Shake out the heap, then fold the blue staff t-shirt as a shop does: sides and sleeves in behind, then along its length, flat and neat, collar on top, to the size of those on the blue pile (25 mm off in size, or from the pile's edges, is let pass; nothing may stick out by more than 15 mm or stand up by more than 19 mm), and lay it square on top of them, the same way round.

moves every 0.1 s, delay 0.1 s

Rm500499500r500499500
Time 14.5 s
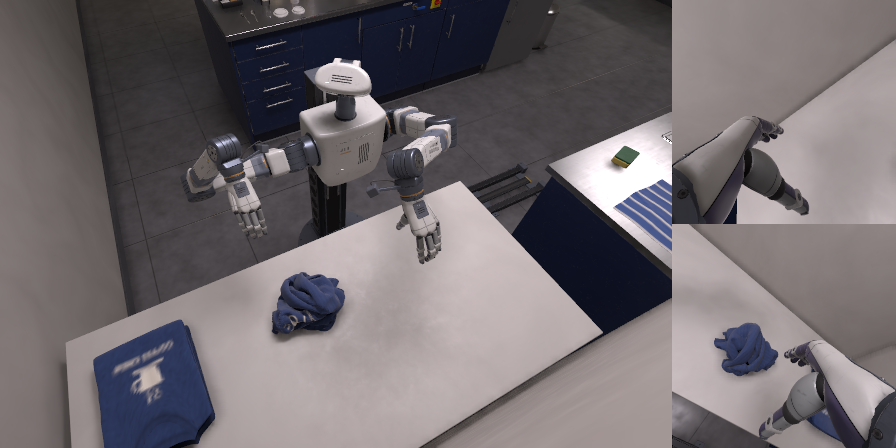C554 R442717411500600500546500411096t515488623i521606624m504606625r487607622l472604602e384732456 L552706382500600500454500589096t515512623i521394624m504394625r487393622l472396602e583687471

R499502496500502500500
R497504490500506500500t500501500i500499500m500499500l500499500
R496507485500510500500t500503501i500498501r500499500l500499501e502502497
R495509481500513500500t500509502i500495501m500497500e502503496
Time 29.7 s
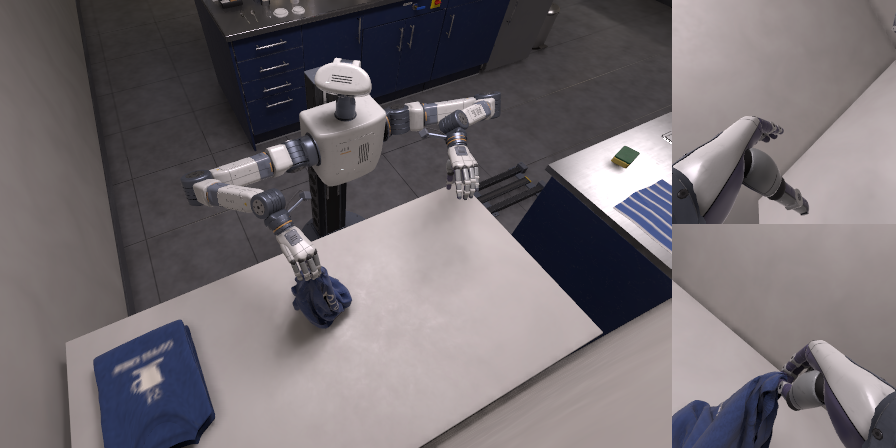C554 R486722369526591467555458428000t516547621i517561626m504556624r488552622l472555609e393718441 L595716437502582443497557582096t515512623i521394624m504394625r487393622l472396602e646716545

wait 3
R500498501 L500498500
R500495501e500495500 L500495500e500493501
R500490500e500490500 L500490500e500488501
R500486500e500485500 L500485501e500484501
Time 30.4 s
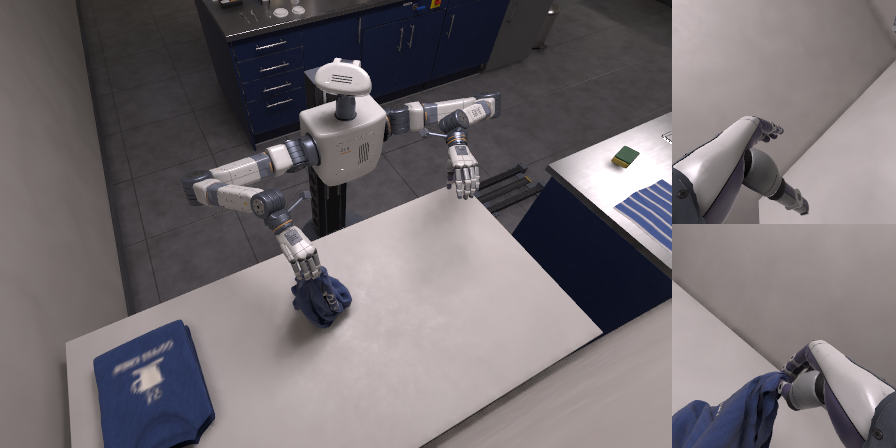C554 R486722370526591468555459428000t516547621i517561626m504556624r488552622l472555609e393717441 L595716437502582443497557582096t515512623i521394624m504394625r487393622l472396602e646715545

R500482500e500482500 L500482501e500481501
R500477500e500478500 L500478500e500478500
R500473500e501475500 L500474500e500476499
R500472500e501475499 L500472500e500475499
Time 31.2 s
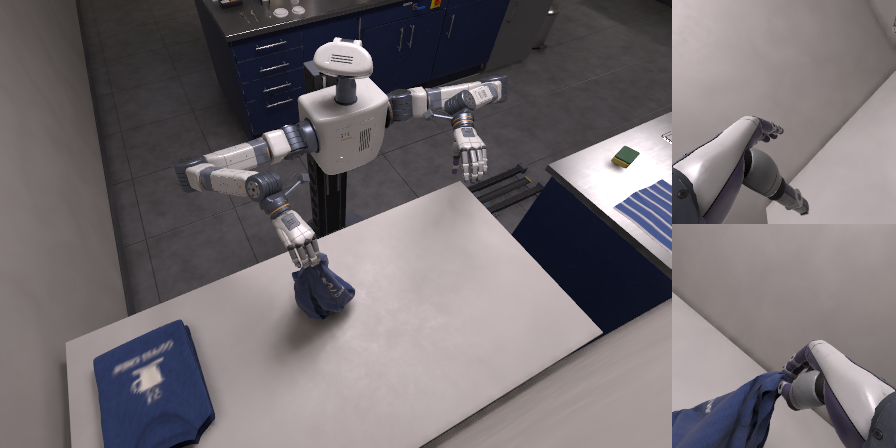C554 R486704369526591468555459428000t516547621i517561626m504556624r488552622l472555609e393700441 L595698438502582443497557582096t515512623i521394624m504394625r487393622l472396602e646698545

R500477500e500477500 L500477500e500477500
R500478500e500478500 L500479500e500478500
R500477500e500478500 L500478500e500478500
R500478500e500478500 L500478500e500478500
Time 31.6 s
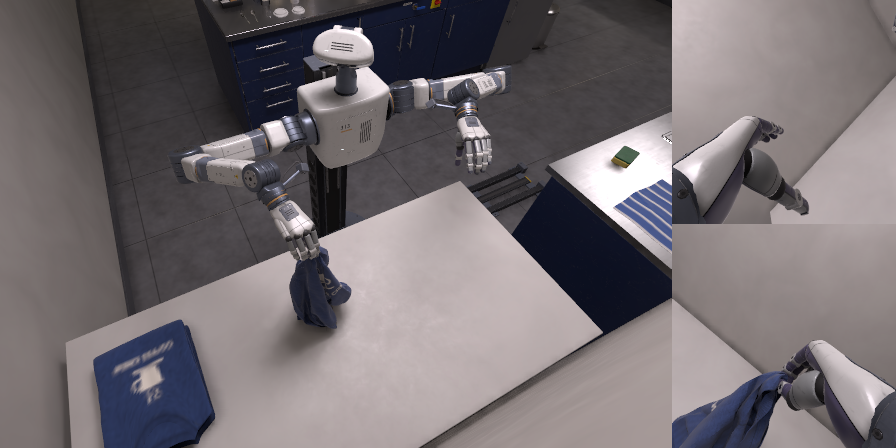C554 R486694369526591467555459428000t516547621i517561626m504556624r488552622l472555609e393690441 L595688437502582443497557582096t515512623i521394624m504394625r487393622l472396602e646689545

R500479501e500479500 L500479500e500479501
R500479501e500480500 L500479500e500480500
R500481500e500481500 L500481500e500481500
R500480500e500480500 L500481500e500481500
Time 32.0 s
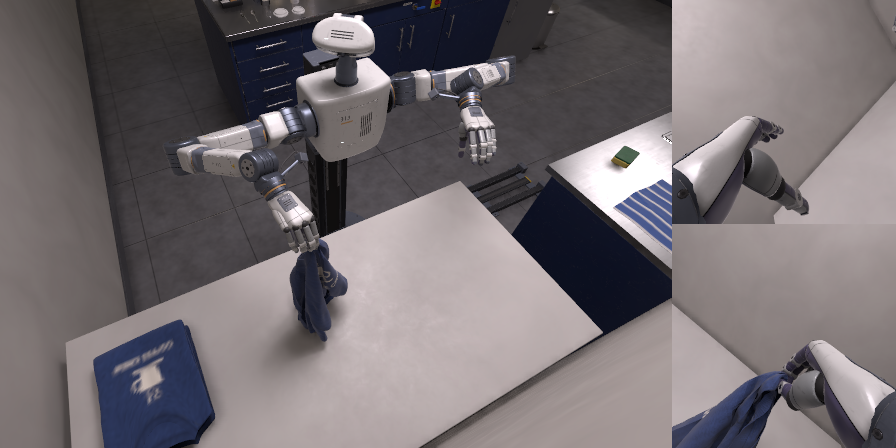C554 R486686370526591468555459428000t516547621i517561626m504556624r488552622l472555609e393682441 L595680437502582443497557582096t515512623i521394624m504394625r487393622l472396602e646680545

R500480500e500480500 L500481501e500481501
R500480500e500481500 L500481501e500481501
R500481500e500481500 L500481501e500481500
R500481500e500481500 L500481500e500480500
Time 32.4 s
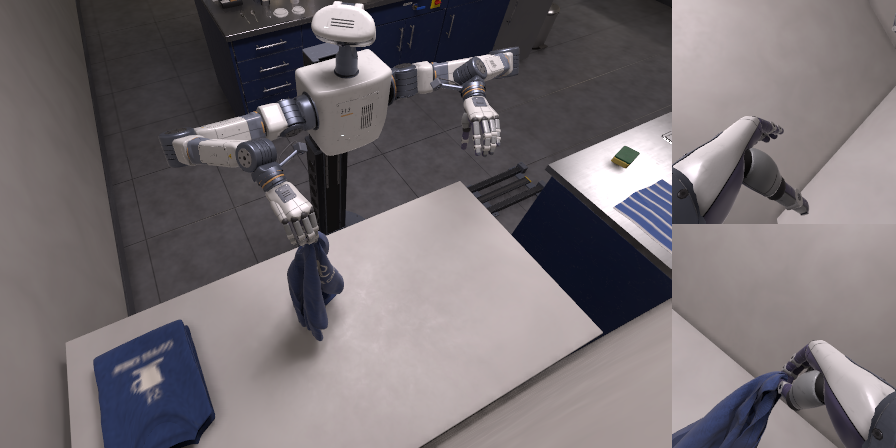C554 R486678369526591468555459428000t516547621i517561626m504556624r488552622l472555609e393674441 L595672438502582443497557582096t515512623i521394624m504394625r487393622l472396602e646672545

R500480500e500480500 L500480499e500480500
R500480500e500481500 L500481500e500481500
R500480501e500481500 L500481500e500481500
R500480501e500480500 L500480500e500480500
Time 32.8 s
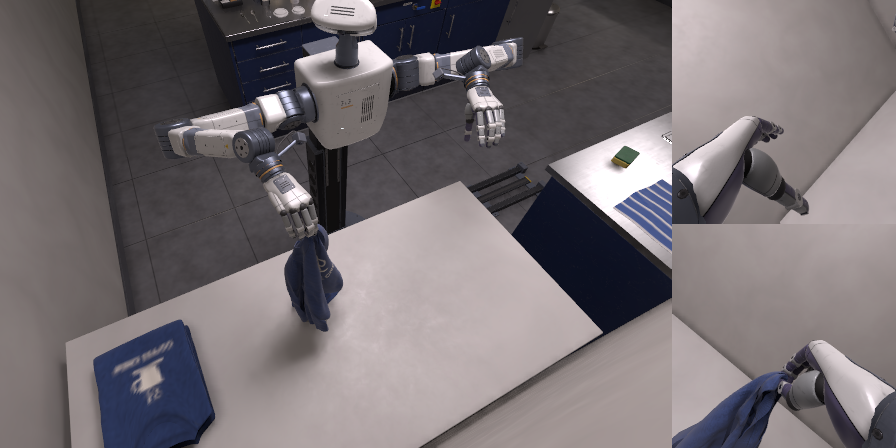C554 R486670369526591467555459428000t516547621i517561626m504556624r488552622l472555609e393666441 L595664437502582443497557582096t515512623i521394624m504394625r487393622l472396602e646664545

R500481500e500481500 L500481500e500481500
R500481500e500482500 L500482500e500482500
R500482500e500482500 L500482500e500483500
R500483500e500483500 L500483500e500483500
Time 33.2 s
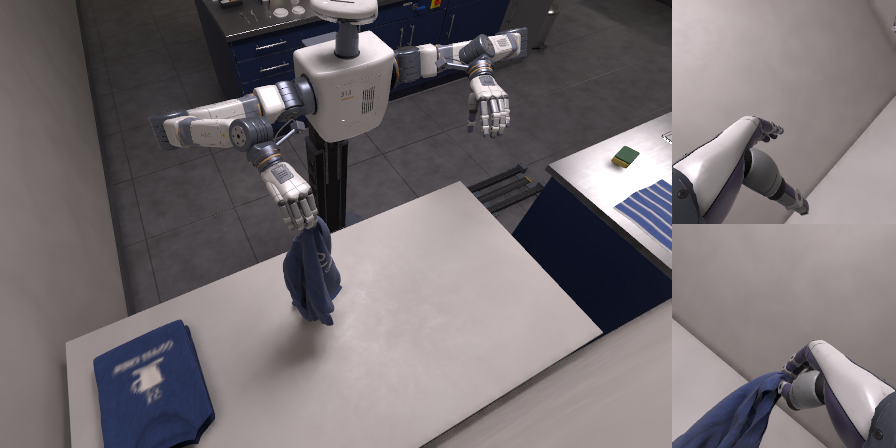C554 R486662369526591467555459428000t516547621i517561626m504556624r488552622l472555609e393659441 L595657437502582443497557582096t515512623i521394624m504394625r487393622l472396602e646657545

R500482500e500483500 L500482501e500482500
R500481500e500482500 L500481501e500481500
R500480501e500481500 L500481500e500481500
R500481501e500481500 L500482500e500482500
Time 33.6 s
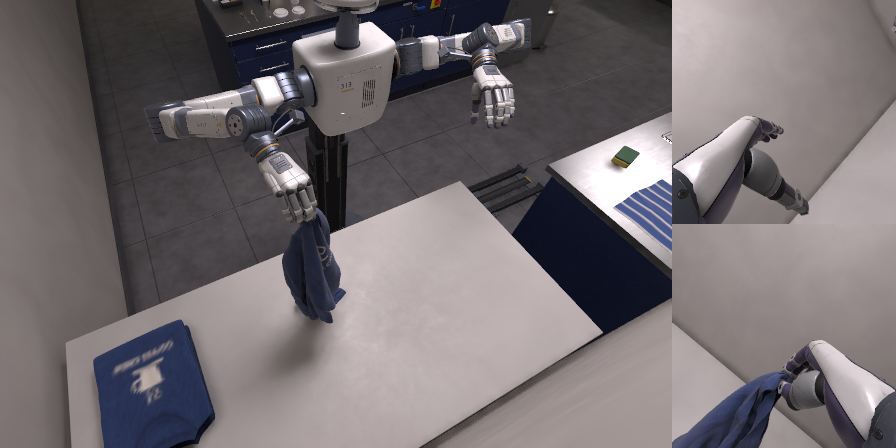C554 R486655369526591467555459428000t516547621i517561626m504556624r488552622l472555609e393651441 L595649438502582443497557582096t515512623i521394624m504394625r487393622l472396602e646649545

R500483500e499482500 L500484500e500482501
R500486500e499483501 L500487500e501483502
R500491500e499488501 L500491500e501488501
Le501495501
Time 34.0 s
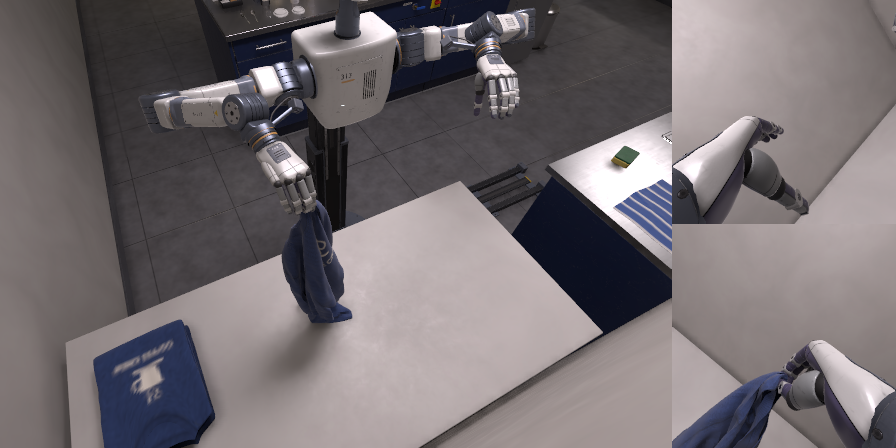C554 R486648369526591468555459428000t516547621i517561626m504556624r488552622l472555609e393644441 L595643437502582443497557582096t515512623i521394624m504394625r487393622l472396602e646642545

hold
hold
hold
hold
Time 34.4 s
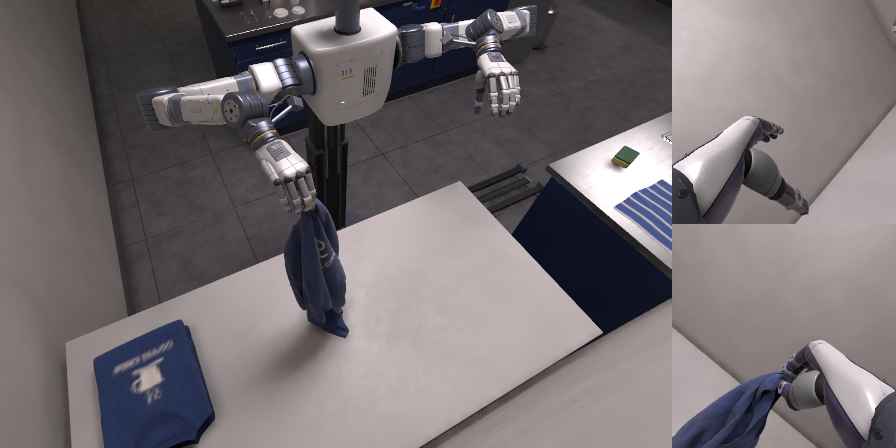C554 R486648369526591467555459428000t516547621i517561626m504556624r488552622l472555609e393643441 L595642437502582443497557582096t515512623i521394624m504394625r487393622l472396602e646641545

hold
hold
hold
hold
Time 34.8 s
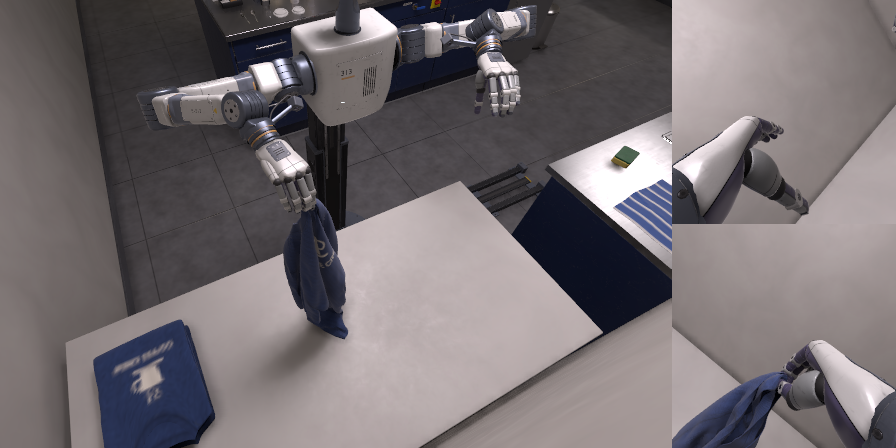C554 R486648369526591467555459428000t516547621i517561626m504556624r488552622l472555609e393643441 L595642438502582443497557582096t515512623i521394624m504394625r487393622l472396602e646641545

hold
hold
hold
hold
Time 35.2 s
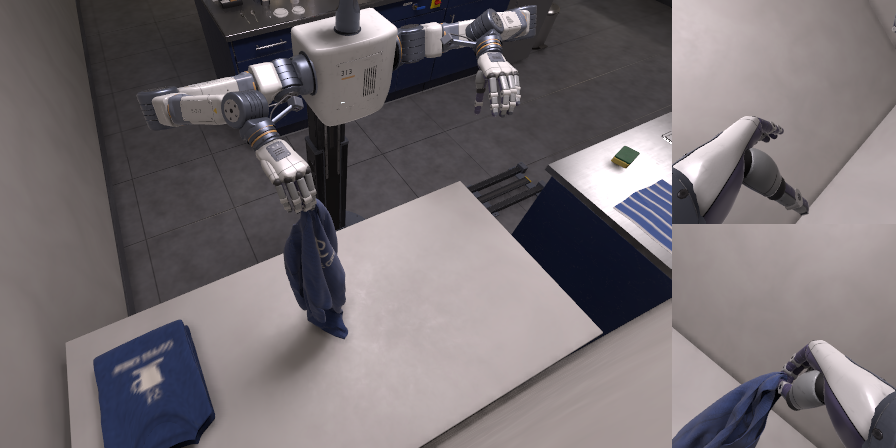C554 R486648369526591467555459428000t516547621i517561626m504556624r488552622l472555609e393643441 L595642437502582443497557582096t515512623i521394624m504394625r487393622l472396602e646641545

hold
hold
hold
hold
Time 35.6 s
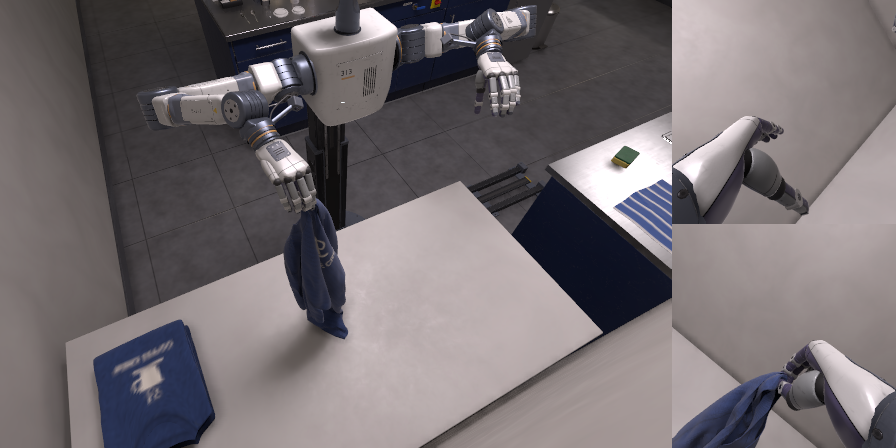C554 R486648369526591467555459428000t516547621i517561626m504556624r488552622l472555609e393643441 L595642437502582443497557582096t515512623i521394624m504394625r487393622l472396602e646641545

hold
hold
hold
hold
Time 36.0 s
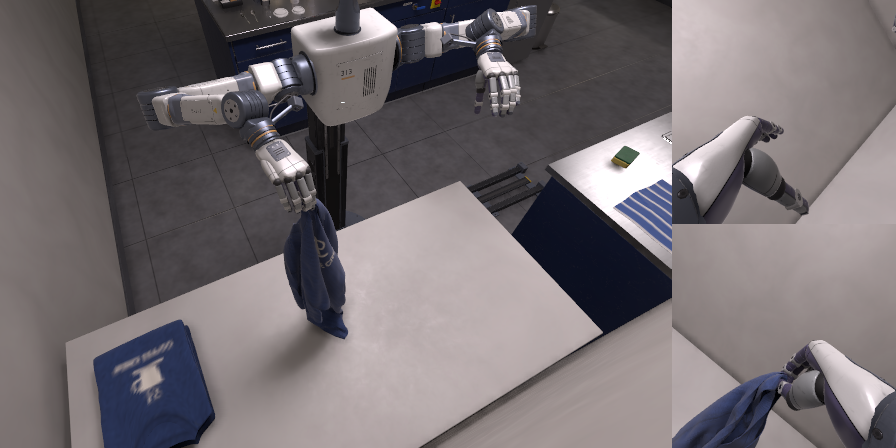C554 R486648369526591467555459428000t516547621i517561626m504556624r488552622l472555609e393643441 L595642437502582443497557582096t515512623i521394624m504394625r487393622l472396602e646641545

hold
hold
hold
hold
R505492503499499499500
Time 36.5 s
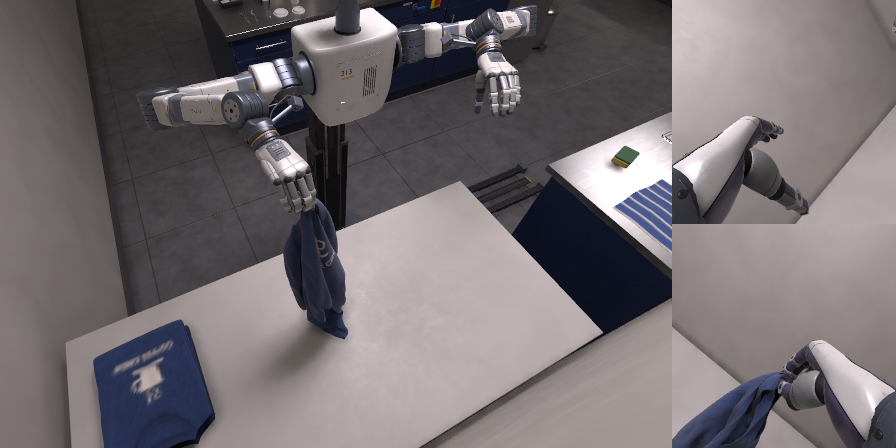C554 R486648369526591467555459428000t516547621i517561626m504556624r488552622l472555609e393643441 L595642437502582443497557582096t515512623i521394624m504394625r487393622l472396602e646641545

R511485505497498498500
R516479507496497497500
R519477508496497496500
R521473509496497496500
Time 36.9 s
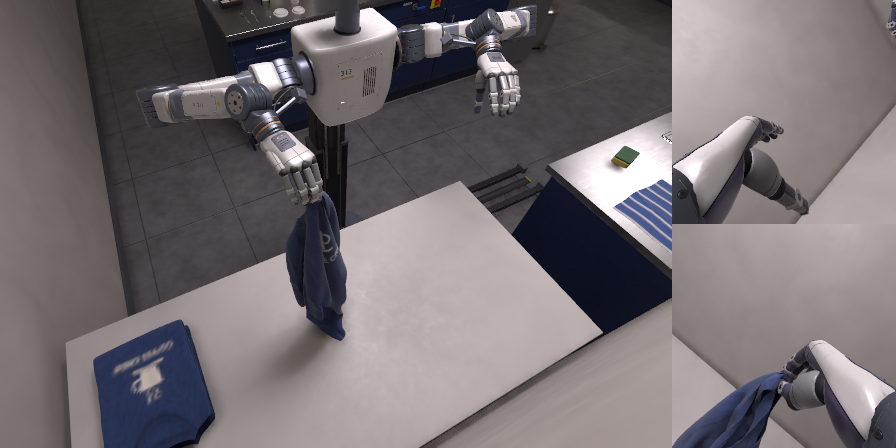C554 R491642371529589465556454431000t516547621i517561626m504556624r488552622l472555609e394640441 L595642437502582443497557582096t515512623i521394624m504394625r487393622l472396602e646641545

R522471510495496495500
R523469510495496495500
R524468511495496495500
R526467511494495494500m500492497e511483494
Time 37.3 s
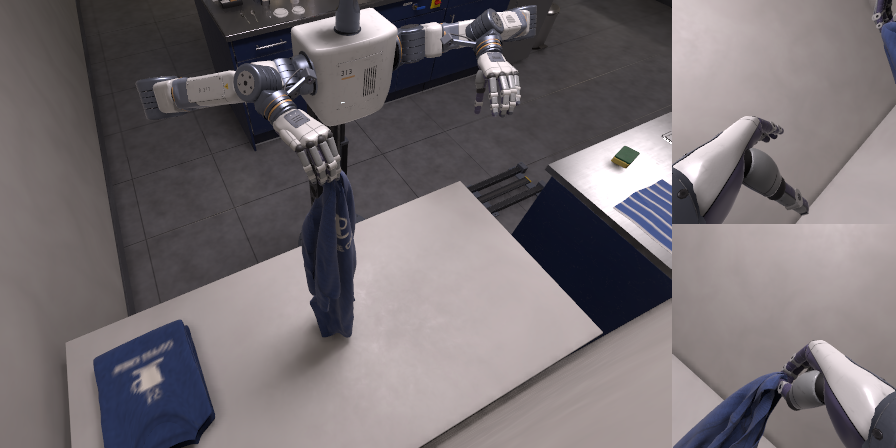C554 R500630375537585461556447437000t516547620i517562626m504556624r488552622l472555609e397634439 L595642437502582443497557582096t515512623i521394624m504394625r487393622l472396602e646641545

R527467511494495494500e511484494
R526467511494495494500t504525486e512484494
R526466511494496494500i503476491l500499500
R525467511494496495500
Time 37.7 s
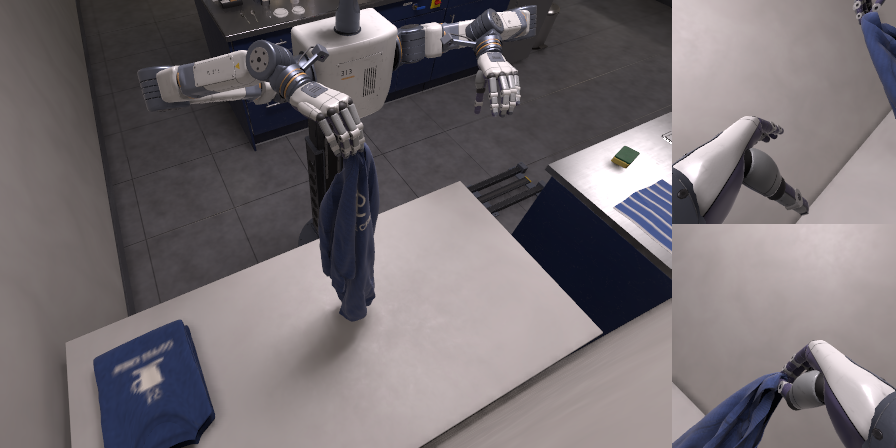C554 R511616380546578457556437445000t516547620i516562626m503555624r488552622l472555609e401627437 L595642437502582443497557582096t515512623i521394624m504394625r487393622l472396602e646641545

R525466511494496495500
R524468511495496495500i504475490m502492496r500499500
R523471510495496495500t504526485
R521473509495496495500
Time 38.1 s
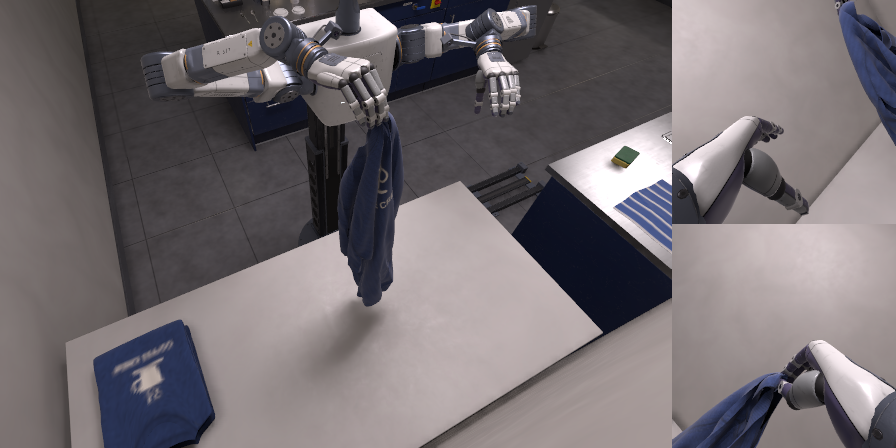C554 R521603384553571455554430453000t516547621i515562626m503555624r488552622l472554609e407618436 L595642438502582443497557582096t515512623i521394624m504394625r487393622l472396602e646641545

R520475508496496495500
R517479507497497496500
R513482505497498497500e510493496
R508489504
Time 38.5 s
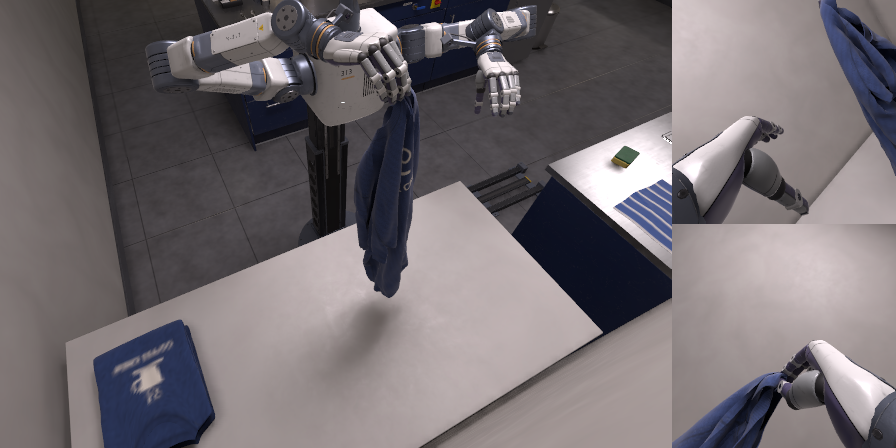C554 R529593387559566454552425459000t517547621i516562626m504555624r488551622l472554609e412612435 L595642437502582443497557582096t515512623i521394624m504394625r487393622l472396602e646641545

hold
R500499500
hold
hold
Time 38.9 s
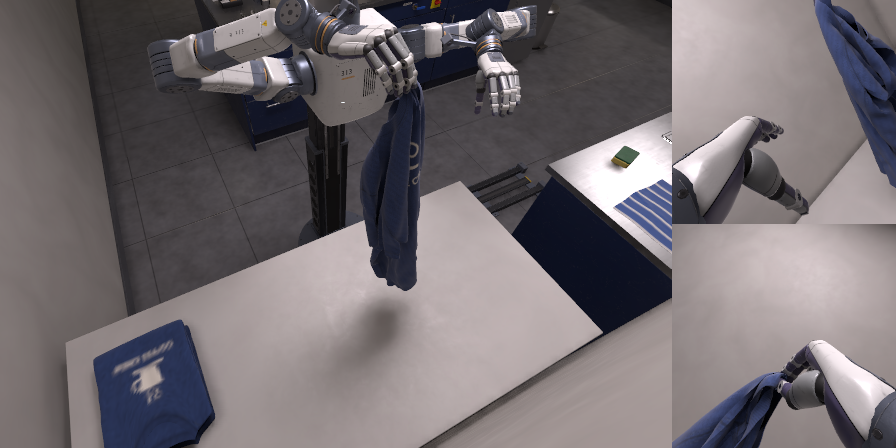C554 R531591388560565453551424461000t517547621i516562626m504555624r488551622l472554609e414611434 L595642437502582443497557582096t515512623i521394624m504394625r487393622l472396602e646641545

hold
hold
R500471500
R500455500
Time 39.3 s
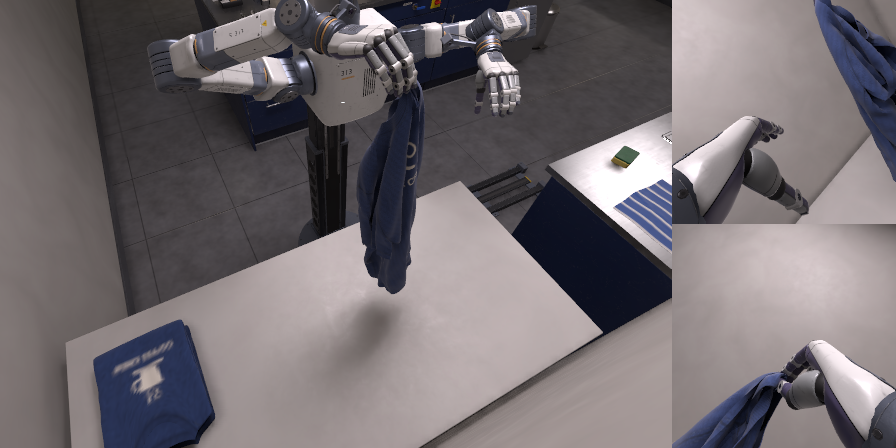C554 R531591388560565454551424460000t517547621i516562626m504555624r488551622l472554609e414611434 L595642437502582443497557582096t515512623i521394624m504394625r487393622l472396602e646641545

R500504501e498503499
R500576500t503525486e479534492
R499550499
R497460498
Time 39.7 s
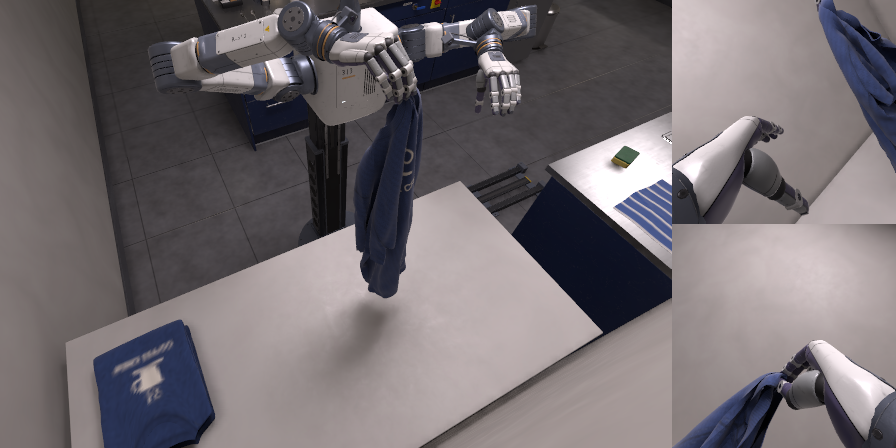C554 R531600388560565453552424460000t517547621i517562626m504555624r488551622l472554609e413613434 L595642438502582443497557582096t515512623i521394624m504394625r487393622l472396602e646641545

R499435501
R503511506l500499500e496506498
R504568505e482531491
R499518499e495508498
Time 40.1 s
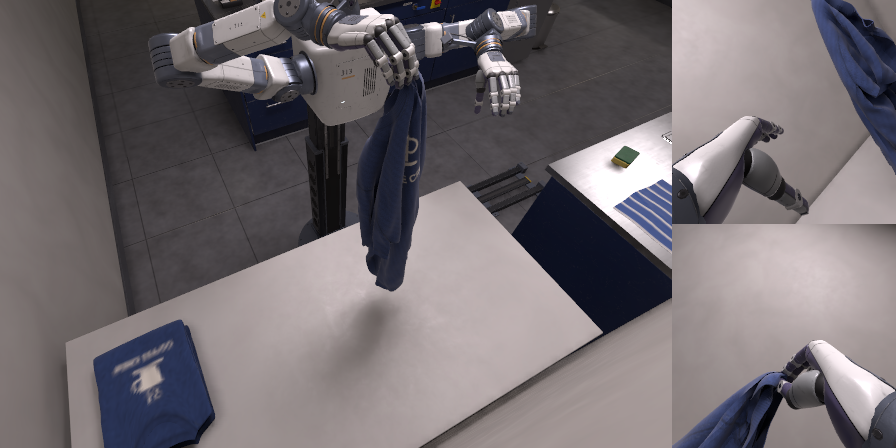C554 R531593388560565453552424461000t517547621i517562626m504555624r488551622l472554609e415609435 L595641438502582443497557582096t515512623i521394624m504394625r487393622l472396602e646641545

R496437495e517473507
R498458500t503526485
R503540506
R503554505
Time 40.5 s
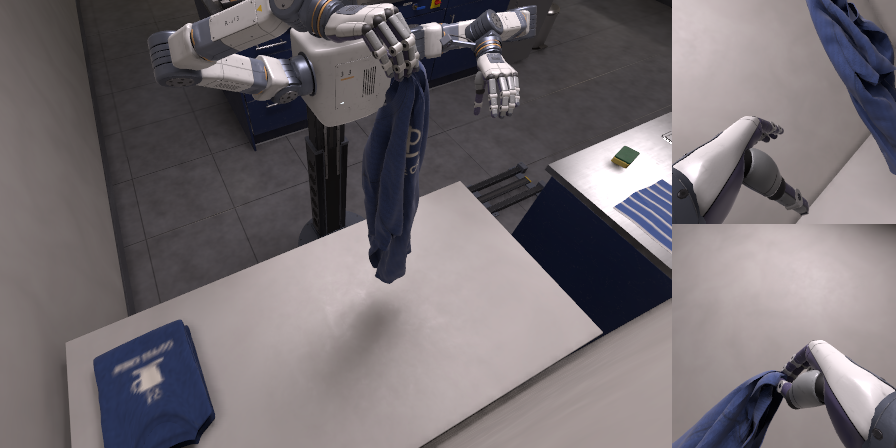C554 R530587387560565453551424460000t517548621i517562626m504555624r488551622l472553609e416607436 L595642437502582443497557582096t515512623i521394624m504394625r487393622l472396602e646641545

R499506500
R498479497
R499486499
hold
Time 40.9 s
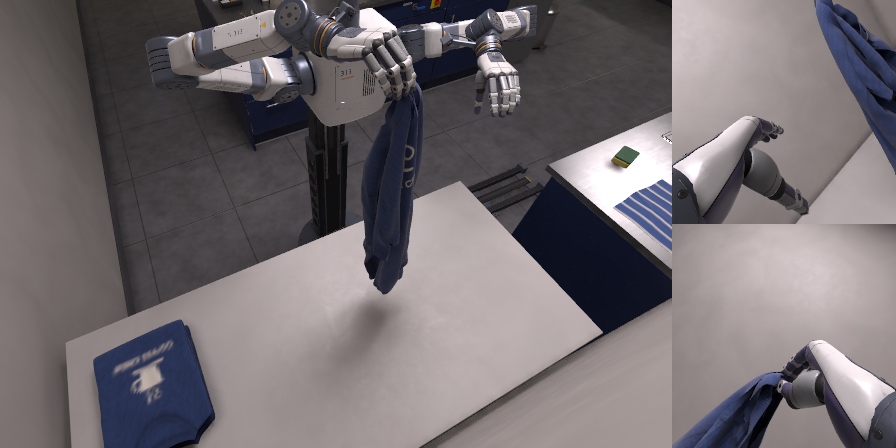C554 R530592387560565453551424460000t517548621i517562626m504555624r488551622l472553609e413610436 L595642437502582443497557582096t515512623i521394624m504394625r487393622l472396602e646641545

R501498503
hold
hold
hold
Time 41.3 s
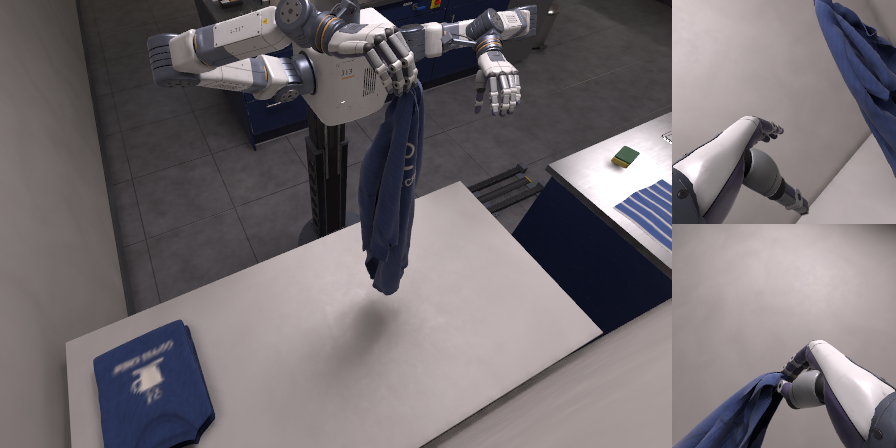C554 R531591388560565453551424461000t517548621i517562626m504555624r488551622l472553609e413610436 L595641438502582443497557582096t515512623i521394624m504394625r487393622l472396602e646641545

hold
hold
hold
hold
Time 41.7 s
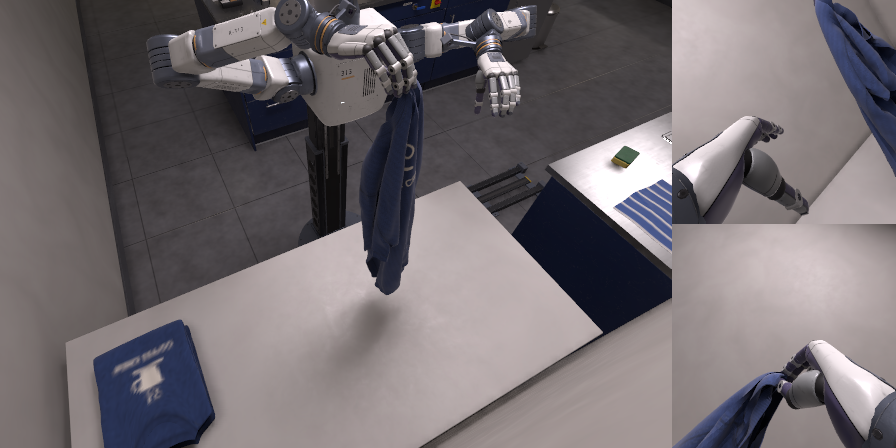C554 R531591388560565453551424461000t517548621i517562626m504555624r488551622l472553609e413610436 L595642437502582443497557582096t515512623i521394624m504394625r487393622l472396602e646641545

hold
hold
hold
hold
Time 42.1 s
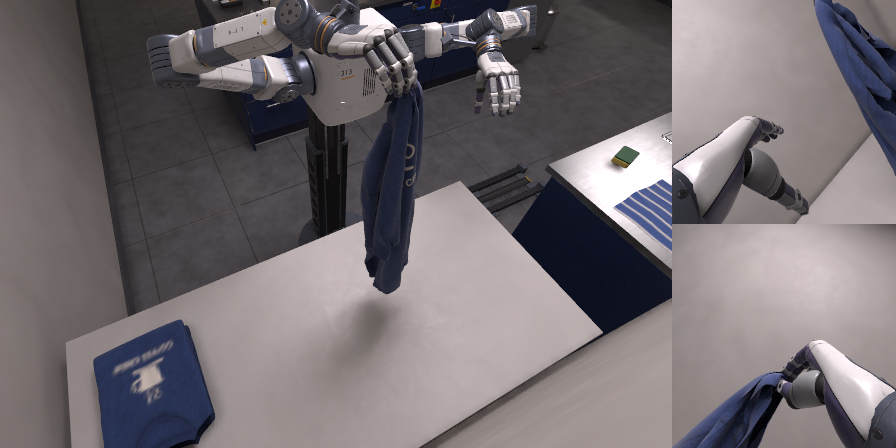C554 R531591388560565453551424461000t517548621i517562626m504555624r488551622l472553609e413610436 L595642437502582443497557582096t515512623i521394624m504394625r487393622l472396602e646641545

hold
hold
hold
hold
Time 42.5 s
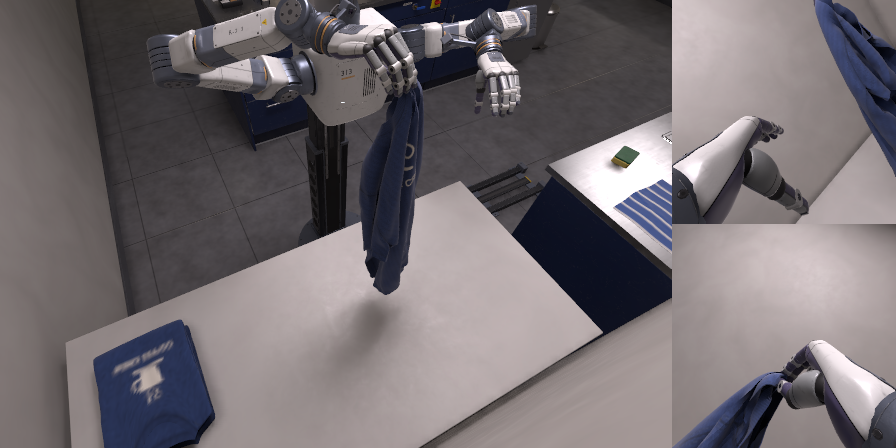C554 R531591388560565453551424461000t517548621i517562626m504555624r488551622l472553609e413610436 L595642438502582443497557582096t515512623i521394624m504394625r487393622l472396602e646641545

hold
hold
hold
hold
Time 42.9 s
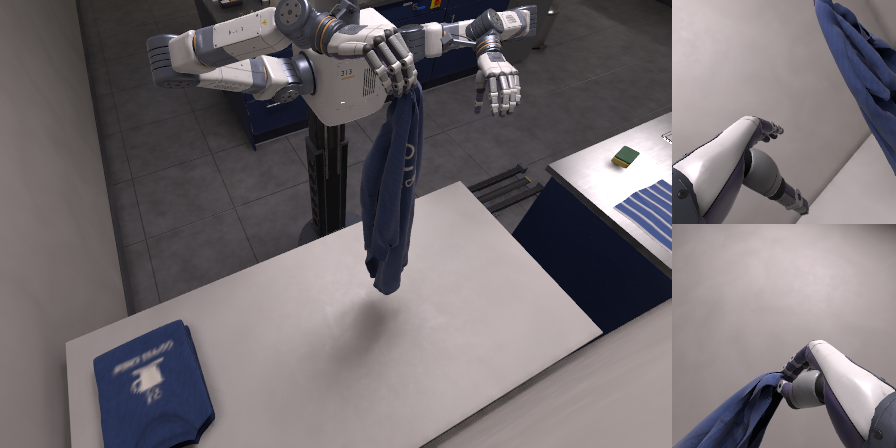C554 R531591388560565453551424461000t517548621i517562626m504555624r488551622l472553609e413610436 L595642437502582443497557582096t515512623i521394624m504394625r487393622l472396602e646641545

hold
hold
hold
hold
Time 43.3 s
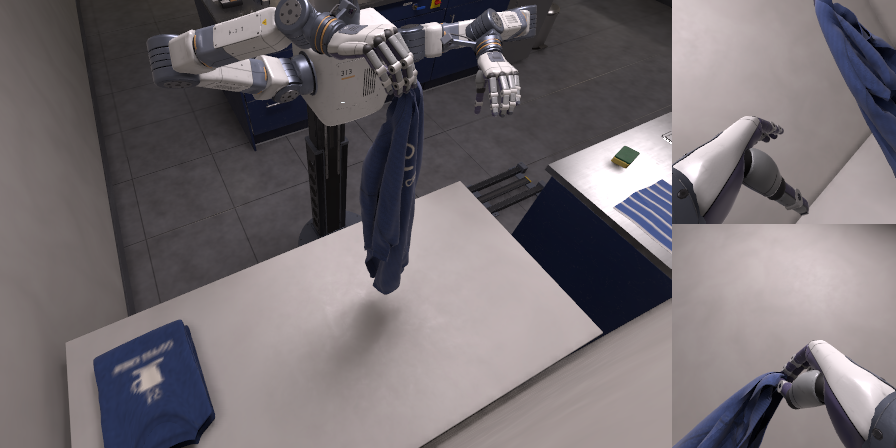C554 R531591388560565453551424461000t517548621i517562626m504555624r488551622l472553609e413610436 L595642437502582443497557582096t515512623i521394624m504394625r487393622l472396602e646641545

hold
hold
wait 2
R500500499502502498500
R500500498504504496500
